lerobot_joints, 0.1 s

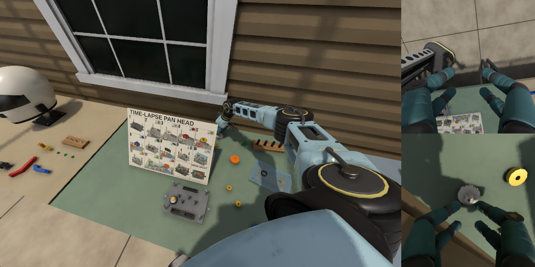R joints 61 50 -81 52 -92 52 76, 584 -432 41, 26 7 -96, -23 97 1, 21, tips 19 -19 131, 19 19 131, -19 19 131, -19 -19 131. L joints 96 120 -68 126 -75 113 44, 236 472 372, 0 0 -100, 82 57 0, 40, tips 19 28 131, 19 -28 131, -19 -28 131, -19 27 131. Torso joints 797. Base. Head -30 48. Camera 121 -39 676, 58 -33 -74, -50 -87 0
{"right_j1.pos": 60.7, "right_j2.pos": 49.9, "right_j3.pos": -81.2, "right_j4.pos": 51.8, "right_j5.pos": -91.8, "right_j6.pos": 52.5, "right_j7.pos": 76.3, "right_grip.pos": 19, "right_thumb_x.pos": 18.9, "right_thumb_y.pos": -18.7, "right_thumb_z.pos": 131.0, "right_index_x.pos": 18.6, "right_index_y.pos": 18.9, "right_index_z.pos": 131.0, "right_middle_x.pos": -18.6, "right_middle_y.pos": 18.8, "right_middle_z.pos": 131.0, "right_ring_x.pos": -18.6, "right_ring_y.pos": -19.1, "right_ring_z.pos": 131.2, "left_j1.pos": 95.7, "left_j2.pos": 119.9, "left_j3.pos": -67.6, "left_j4.pos": 126.2, "left_j5.pos": -75.4, "left_j6.pos": 113.2, "left_j7.pos": 43.8, "left_grip.pos": 36, "left_thumb_x.pos": 18.6, "left_thumb_y.pos": 28.1, "left_thumb_z.pos": 131.1, "left_index_x.pos": 18.6, "left_index_y.pos": -28.1, "left_index_z.pos": 131.3, "left_middle_x.pos": -18.6, "left_middle_y.pos": -28.1, "left_middle_z.pos": 131.3, "left_ring_x.pos": -18.6, "left_ring_y.pos": 27.5, "left_ring_z.pos": 131.2, "t1.pos": 797.1, "forward.pos": 0.0, "left.pos": 0.0, "turn_left.pos": 0.0, "pan.pos": -30.0, "tilt.pos": 48.0}

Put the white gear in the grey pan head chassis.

{"right_j1.pos": 59.5, "right_j2.pos": 48.3, "right_j3.pos": -81.3, "right_j4.pos": 49.6, "right_j5.pos": -91.8, "right_j6.pos": 50.8, "right_j7.pos": 75.7, "right_grip.pos": 19, "right_thumb_x.pos": 18.9, "right_thumb_y.pos": -18.7, "right_thumb_z.pos": 130.9, "right_index_x.pos": 18.6, "right_index_y.pos": 19.4, "right_index_z.pos": 131.6, "right_middle_x.pos": -18.6, "right_middle_y.pos": 19.0, "right_middle_z.pos": 131.1, "right_ring_x.pos": -18.6, "right_ring_y.pos": -19.0, "right_ring_z.pos": 131.1, "left_j1.pos": 95.7, "left_j2.pos": 119.9, "left_j3.pos": -67.6, "left_j4.pos": 126.3, "left_j5.pos": -75.4, "left_j6.pos": 113.2, "left_j7.pos": 43.8, "left_grip.pos": 36, "left_thumb_x.pos": 18.6, "left_thumb_y.pos": 27.8, "left_thumb_z.pos": 131.2, "left_index_x.pos": 18.6, "left_index_y.pos": -28.5, "left_index_z.pos": 131.3, "left_middle_x.pos": -18.6, "left_middle_y.pos": -28.5, "left_middle_z.pos": 131.3, "left_ring_x.pos": -18.6, "left_ring_y.pos": 28.6, "left_ring_z.pos": 131.3, "t1.pos": 797.1, "forward.pos": 0.0, "left.pos": 0.0, "turn_left.pos": 0.0, "pan.pos": -30.0, "tilt.pos": 48.0}
